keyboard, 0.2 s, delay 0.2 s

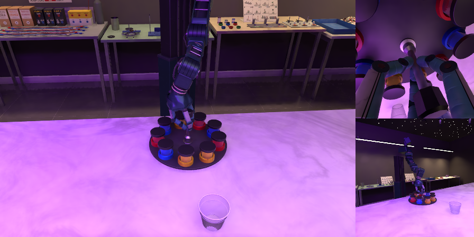R 40 586 856, 29 96 -6, 94 -29 -17, 8, tips 0 -11 152, 11 6 152, -12 7 152. Base. Camera 671, 0 54 84, 100 0 0

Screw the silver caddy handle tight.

> w1 e26 x8
